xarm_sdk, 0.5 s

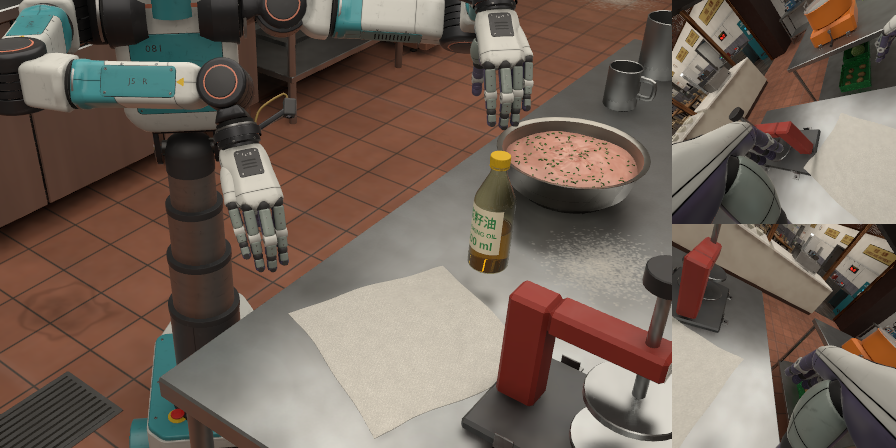R 577 142 225, 2 5 -100, 98 22 3, 93, tips 15 -10 122, 21 103 119, 4 105 123, -13 105 119, -28 102 98. L 433 481 350, 0 0 -100, -100 0 0, 93, tips 15 10 122, 21 -103 119, 4 -105 123, -13 -106 119, -28 -101 98. Camera 1591 120 914, -83 10 -55, 11 99 1
right.set_servo_cartesian([577.0, 141.8, 224.5, 178.4, -2.4, 102.8])
right.set_gripper_position(850)
right.move_thumb(14.9, -9.8, 122.0)
right.move_index(21.3, 103.5, 119.0)
right.move_middle(4.0, 105.1, 122.9)
right.move_ring(-12.5, 105.5, 119.4)
right.move_little(-28.4, 101.6, 98.4)
left.set_servo_cartesian([433.5, 481.0, 349.7, 180.0, 0.0, -90.1])
left.set_gripper_position(850)
left.move_thumb(15.0, 9.7, 122.0)
left.move_index(21.3, -103.4, 119.1)
left.move_middle(4.0, -104.9, 122.9)
left.move_ring(-12.6, -105.6, 119.4)
left.move_little(-28.4, -101.5, 98.4)

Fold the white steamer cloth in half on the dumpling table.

right.set_servo_cartesian([573.2, 140.2, 222.0, 180.2, -2.8, 101.6])
right.move_thumb(14.8, -9.7, 122.0)
right.move_index(21.3, 103.4, 119.1)
right.move_middle(3.9, 105.1, 122.9)
right.move_ring(-12.6, 105.3, 119.5)
right.move_little(-28.4, 101.5, 98.4)
left.set_servo_cartesian([434.4, 480.9, 349.1, 180.0, 0.0, -90.1])
